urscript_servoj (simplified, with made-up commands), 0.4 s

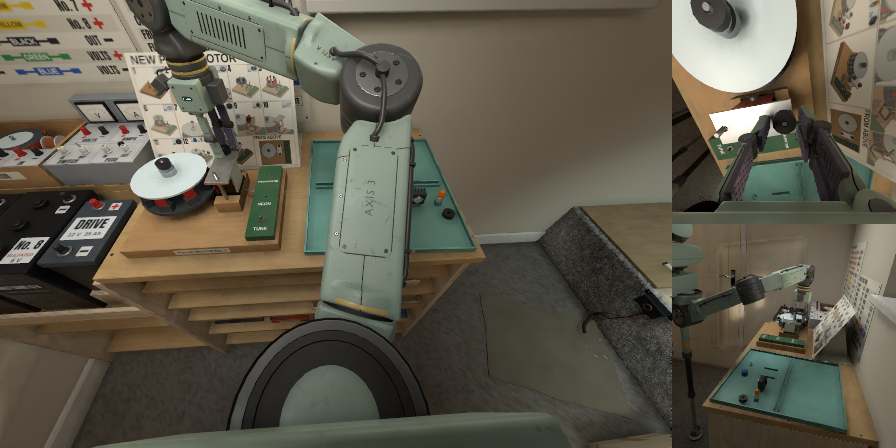R joints 20 116 -85 80 115 -99 165, 726 228 153, 0 0 -100, 98 -19 0, 36. Torso joints 565. Base. Head -3 52. Camera 231 -4 468, 62 -4 -78, -6 -100 0
servoj([0.3405, 2.0313, -1.4763, 1.3920, 2.0136, -1.7322, 2.8713])
rq_move(179)
set_torso([0.565])
set_base([0.000, 0.000, 0.0000])
set_head([-0.0573, 0.9008])

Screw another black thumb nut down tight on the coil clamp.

servoj([0.3359, 1.9965, -1.4368, 1.3914, 1.9747, -1.7641, 2.6091])
rq_move(178)
set_base([0.000, 0.000, 0.0001])
set_head([-0.0546, 0.8987])
